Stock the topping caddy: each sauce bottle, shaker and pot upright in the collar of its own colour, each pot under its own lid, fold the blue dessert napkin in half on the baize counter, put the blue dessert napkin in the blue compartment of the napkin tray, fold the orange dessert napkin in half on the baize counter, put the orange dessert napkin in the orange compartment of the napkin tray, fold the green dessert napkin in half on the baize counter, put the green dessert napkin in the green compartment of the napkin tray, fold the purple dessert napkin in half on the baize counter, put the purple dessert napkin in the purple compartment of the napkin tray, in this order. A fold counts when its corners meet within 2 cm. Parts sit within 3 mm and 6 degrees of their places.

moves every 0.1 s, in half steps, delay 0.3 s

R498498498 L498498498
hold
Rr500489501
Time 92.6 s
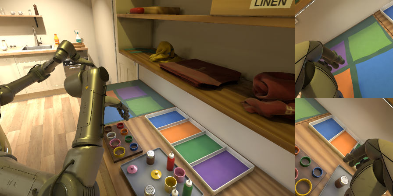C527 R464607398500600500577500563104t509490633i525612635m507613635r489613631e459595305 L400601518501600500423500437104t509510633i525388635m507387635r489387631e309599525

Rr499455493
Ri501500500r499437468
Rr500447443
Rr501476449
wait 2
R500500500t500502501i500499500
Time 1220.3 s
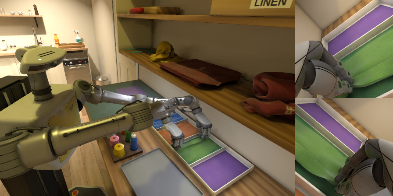C527 R545669424508599488559486420000t517542635i525556635m508555636r489547560e492588378 L588669447507599488445514583000t518455635i527444636m506446635r489453560e488635492

Rt502521492 Lt502479492
Rt502521492 Lt502479492
Rt502521492 L498496498t502479492
Rt502521492 Lt502479492
Rt502517493i499493497m498491495r500499501 Lt502483493i497509496m500506496r500501501
Rt500507497i500500499m499500497r500498505 L498496498t500495497i498500499m500498499r500502505
R496496498t499496499i500508500m500509499r500498507e500512498 L496494498t499507499i499492499m501490500r500500507
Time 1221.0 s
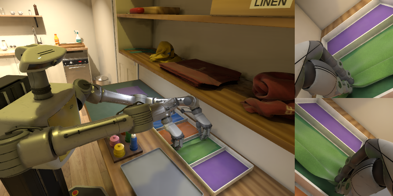C527 R546669425508599488559486420000t517542635i525556635m508555636r489547560e492589378 L588669447507599488445514583000t518455635i527444636m506446635r489453560e488635492

R496492498t499492500i500510500m500512500r500498510e502514498 L496492500t498511500i500487501m500489501r500502509
R496492498t498490500i500510500m500511500e502514498 L496492500t498512500i500490499m500489501
R498488500t499494500i500505500m500505500r500499504e500510498 L496488500t499507500i500496500m500495501
R496488498t500499500i500501500m500501500e500506500 L496488500t500502500m500499500
R498486498e500506498 L496486498i500501500
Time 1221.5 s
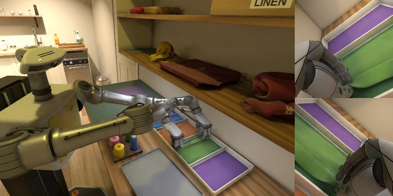C527 R545668425508599489559486420014t516536634i525566635m507566635r489544571e493590377 L588668447507599488445514583014t516464635i526433636m507434635r489456570e488635492

R498482498e502506498 L498482498t500499500
R498482498 L498482498
R496482498 L500480498
R498484496 L500482496
R498488496 L500484496
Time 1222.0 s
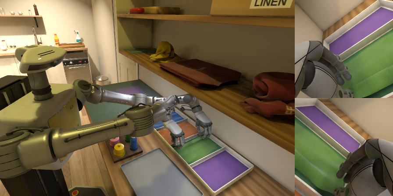C527 R545664425508599489559486420016t516535634i525567635m507567635r489544572e494590376 L587665447507599488445514583016t516466634i526433635m507433635r489456571e488633493

hold
hold
hold
R498494494t500498500i500502500m500502500 L498496498t500502500i500498500m500498500
R497490490t499494500i500506500m500505500 L500494496t499505500i500495500m500495500
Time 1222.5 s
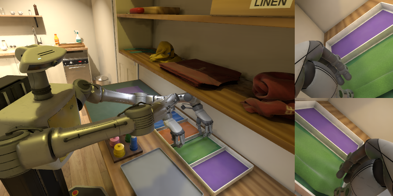C527 R545662425508599489559486420016t516535634i525567635m507567635r489544572e494588375 L588662447507599488445514583016t516466634i526433635m507433635r489456571e489632492

R499486486502500500500t499491500i500509500m500509500 L506488494t499508500i500491500m500491500
R499486482502500502500t498489500i500511500m500510500 L507484492502500502500t498510500i500490500m500490500
R499484480502500502500t499491500i500509500m500509500 L507482492504500502500t498509500i500491500m500491500
R497484482502500502500 L507484492504500502500i500494500m500494500
R497486486 L506488494
R497490490 L502492494
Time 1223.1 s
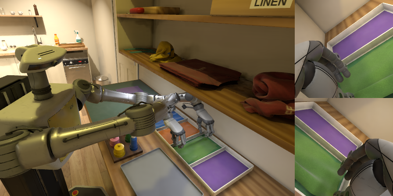C527 R545660422507599489559487420037t514524634i525577635m507577635r489544572e495586371 L589660446506599489445513583035t514475634i526423635m507423635r489456571e491629490

R498494494502500500500
hold
R498498498
hold
hold
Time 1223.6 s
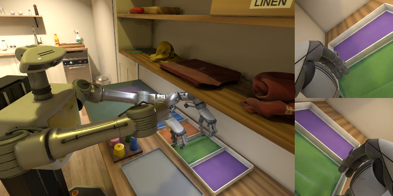C527 R545658420507599491559489420044t514521634i525581635m507581635r489544572e496584368 L591659445505599490445511583044t514479635i526419635m507419635r489456571e492628489

Lt501491500i501488500m500495501r500500502
Lt506465497i502466496m500481503r500501517
Lt511439485i503442482m499444495r497473551
Lt515429468i502446475m498427478r493418551
Lt511450471m498440471r493395519
L498496498t506477482i500487489r495414481
